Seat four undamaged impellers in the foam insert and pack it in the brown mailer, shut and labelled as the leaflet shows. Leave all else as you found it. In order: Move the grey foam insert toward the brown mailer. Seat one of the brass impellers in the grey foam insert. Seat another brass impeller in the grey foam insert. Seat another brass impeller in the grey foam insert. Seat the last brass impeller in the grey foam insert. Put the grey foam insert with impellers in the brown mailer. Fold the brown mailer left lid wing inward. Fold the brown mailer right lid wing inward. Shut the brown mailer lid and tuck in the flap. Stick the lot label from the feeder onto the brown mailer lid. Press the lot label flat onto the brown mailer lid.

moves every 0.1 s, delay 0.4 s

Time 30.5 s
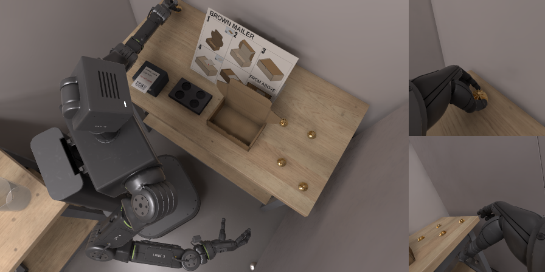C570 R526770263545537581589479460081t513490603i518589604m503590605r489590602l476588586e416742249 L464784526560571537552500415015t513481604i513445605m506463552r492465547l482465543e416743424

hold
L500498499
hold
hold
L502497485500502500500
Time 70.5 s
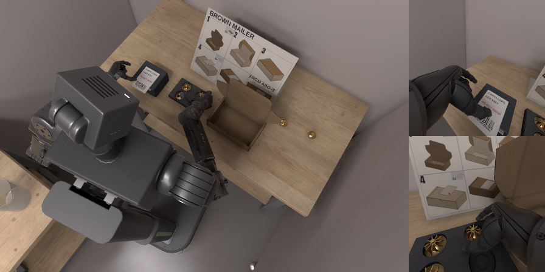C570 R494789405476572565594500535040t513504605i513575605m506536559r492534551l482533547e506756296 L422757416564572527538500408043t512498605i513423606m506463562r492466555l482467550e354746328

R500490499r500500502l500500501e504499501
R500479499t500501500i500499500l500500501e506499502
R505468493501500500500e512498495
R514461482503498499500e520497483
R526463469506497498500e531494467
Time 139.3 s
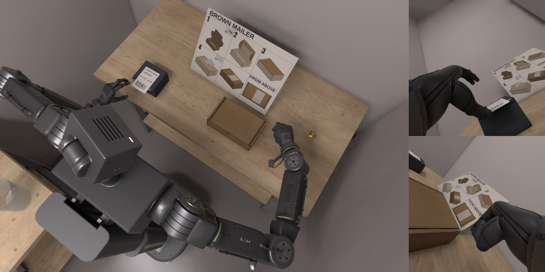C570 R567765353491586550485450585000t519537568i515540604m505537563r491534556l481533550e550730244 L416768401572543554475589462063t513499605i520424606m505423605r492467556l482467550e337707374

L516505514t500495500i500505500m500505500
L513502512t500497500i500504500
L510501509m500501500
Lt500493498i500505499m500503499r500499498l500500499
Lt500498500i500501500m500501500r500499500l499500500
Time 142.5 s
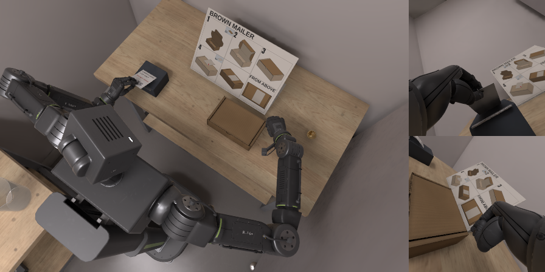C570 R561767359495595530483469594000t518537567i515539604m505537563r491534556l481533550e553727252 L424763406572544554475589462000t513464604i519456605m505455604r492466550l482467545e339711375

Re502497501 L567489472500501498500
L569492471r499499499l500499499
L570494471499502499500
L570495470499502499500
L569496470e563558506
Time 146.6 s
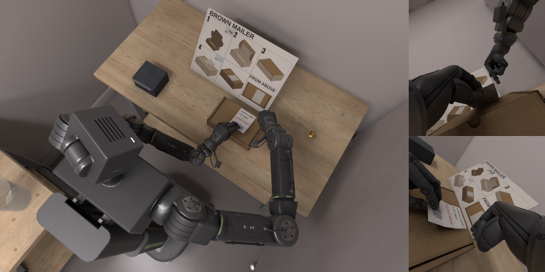C570 R553769366495596527483472595000t518537567i515539604m505537563r491534556l481533550e553729259 L531773359576541551480589459000t512464604i519456605m505455604r491464547l482465543e423764356

R493515503
R497518500
R498519500
R499518500
R499513500
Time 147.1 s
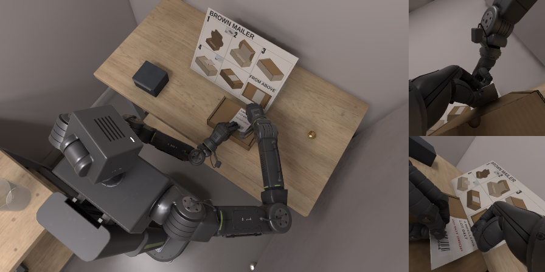C570 R543774375495596527483472595000t518537567i515539604m505537563r491534556l481533550e551735267 L530773359576541551480589459000t512464604i519456605m505455604r491464547l482465543e423765356

Lt500489496i499505498
hold
hold
Lt500491497i499504499m499505498
Ri500503501 Lt500497499i500502499m500502499
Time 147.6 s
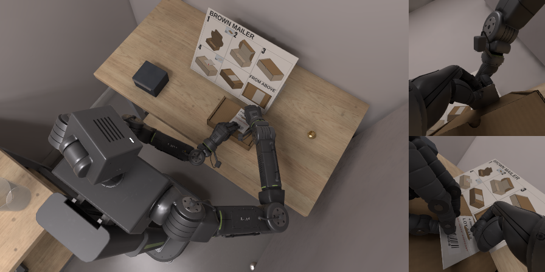C570 R542779375495596529483471594000t518537567i515538604m505537563r491534556l481533550e550737268 L530773359576541551480589459000t512464604i519456605m505455605r491464547l482465543e423764356

Lt500501500i500500499m500499500
Lt500502500i500499500
Ri499502501 Lt500502500i500498500m500498500
Lt501502500i500497501m500497500
Ri499504501 Lt501506500i500494500m500494500r500500501l500500501
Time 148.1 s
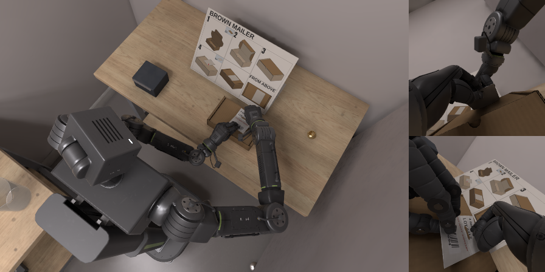C570 R542779375495596529483471594000t518537567i515538604m505537563r491534556l481533550e550737268 L530772359576541551480589459000t512464604i519455605m505455605r491464547l482465543e423764356

Lt501512499i500489500m500490500r500501504l501502502
Lt502513499r500501503l501502505
Lt502511499r500501505l500501503
Ri499504501 L500500500t502507500r500501504l500500502
R499512499 Lt503503500r500501504l500500501
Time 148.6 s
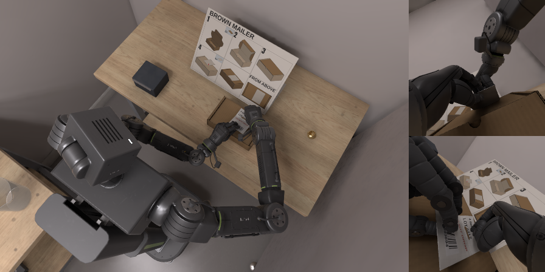C570 R542778375495596529483471594000t518537567i515539604m505537563r491534556l481533550e550737268 L530772359576540551480589459005t511469604i519452605m505451605r491464547l482465543e423764356

L499500499r500500502l500500501
Ri499505502 L496501494t503499500l500500501
Ri499503502 L491502489t503498500l501500501
Ri499504502 L481502482t503497500l501500501e482511488
Ri499503501 L470499481t504497500l500500501e472513490
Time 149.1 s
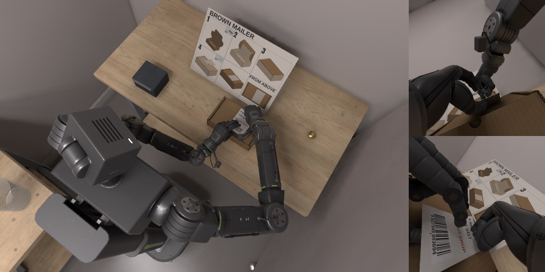C570 R542778375495596529483471594000t518537567i515539604m505537563r491534556l481533550e550737268 L530772359576540551480589459029t511484604i520443605m505443605r491466554l482467547e423764356

L456493493t502497500l500500501e458510502
R499510500i499503501 L449489516t499498500e447505512
R499501501i500502501 L444485533e437501518
R498491500i500499500 L442482540
R495488495i500502500 L447482537
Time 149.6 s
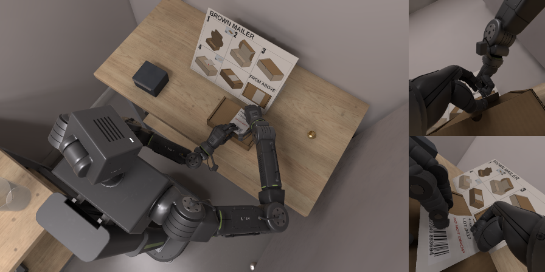C570 R542778375495596529483471594000t518537567i515540604m505537563r491534556l481533550e550737268 L526773355576540551480589459026t514481604i520443605m505443605r491466555l482467549e419767353

R491488489 L455484530
R484492479i499500500 L469488518
R482498474i500501500 L482493510
R485509479i500501500
R491519487
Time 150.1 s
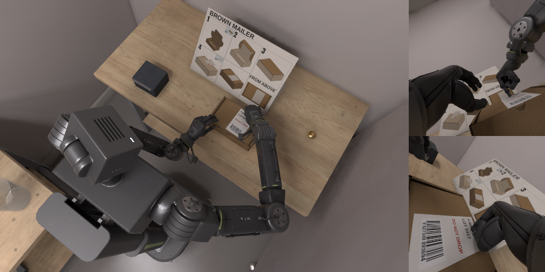C570 R542777375495596527483472595000t518537567i514541605m505537563r491534556l481533550e550737267 L506768364576541550479588458025t513480604i520443605m505443605r491466555l482467550e396767360

R496520495i500499500
R498515498i500498499 L499500500
R498512498i500499500
R498510499
R499501499
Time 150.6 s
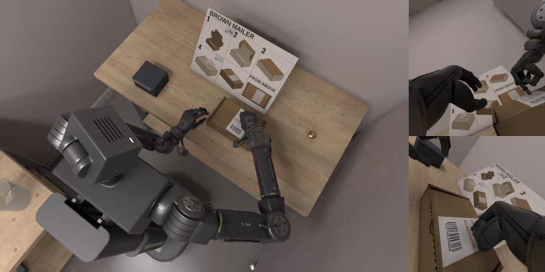C570 R537778368496596528483472595000t518537567i515541604m505537563r491534556l481533550e550736260 L498765369576541550480589459025t513480604i520443605m505443605r491466555l482467550e389765363

R497491497i500499500
R488489485
R480490473
R480503472i500501500
R486515481
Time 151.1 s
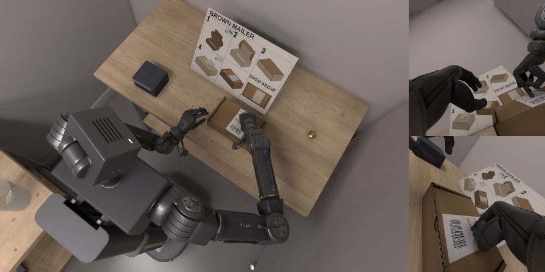C570 R537779367495596529484471594000t518537567i514541605m505537563r491534556l481533550e550737260 L498765369576541551480589459025t513480604i520443605m505443605r491466555l482467550e389765363

R493518492
R498515499i500501501
Ri499504501
R499510499i500502501
R499501499
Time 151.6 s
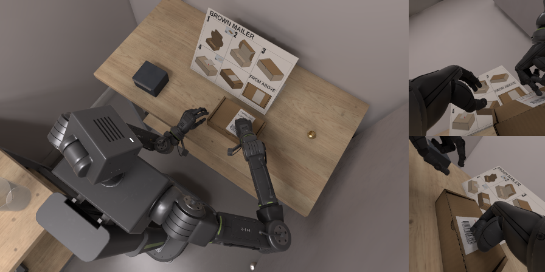C570 R532778360496596528483472595000t518537567i515538604m505537563r491534556l481533550e549735253 L498765369576541551480589459025t513480604i520443605m505443605r491466555l482467550e389765363

R497491501i500500501
R488488508i500502500
R480489514
R480501512i499502501
R486514507i499501501
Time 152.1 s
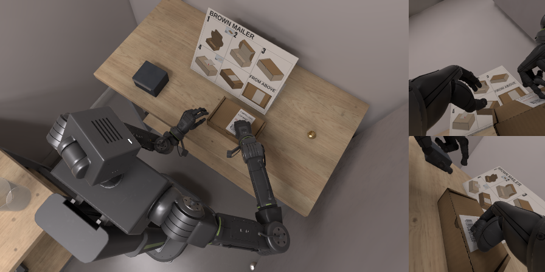C570 R531779359496596529483471594000t518537567i515540604m505537563r491534556l481533550e549736252 L498765369576540551480589459025t513480604i520443605m505443605r491466555l482467550e389765363

R494518502
R498514500
R499511499
R499509500
R499500500
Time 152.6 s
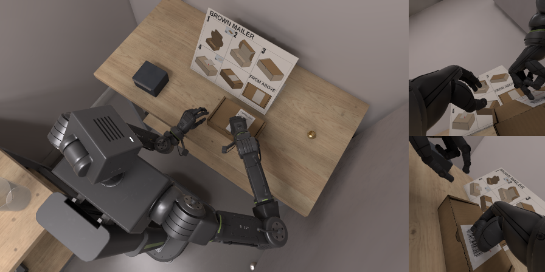C570 R526778363495596527483472595000t518537567i514540605m505537563r491534556l481533550e548739256 L498765369576541551480589459025t513480604i520443605m505443605r491466555l482467550e389765363

R501490502
R509487515i500501500
R518488527i500502501
R517500525i500502501e503497525
R510513516
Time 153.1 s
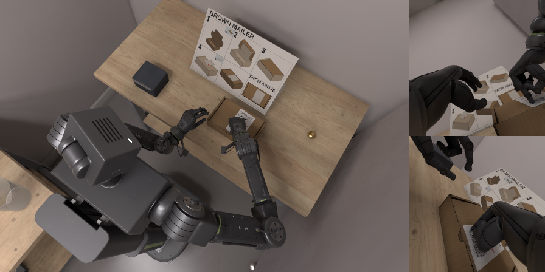C570 R526779363495596528483471594000t518537567i515540604m505537563r491534556l481533550e547740256 L498765369576541551480589459025t513480604i520443605m505443605r491466555l482467550e389765363

R504517507
R501513502500500500500
R500512499
R500510500
R500500500i499501500
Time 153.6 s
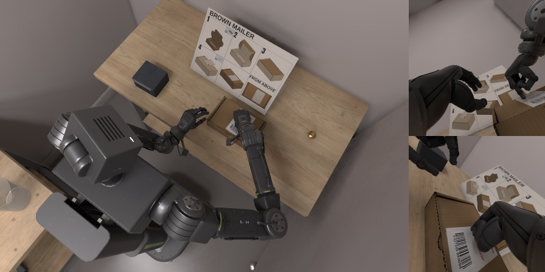C570 R531778370495596527483472595000t518537567i515540605m505537563r491534556l481533550e548739263 L498765369576541551480589459025t513480604i520443605m505443605r491466555l482467550e389765363

R502491502
R511487515
R519488527
R517500525i500499500
R510513516
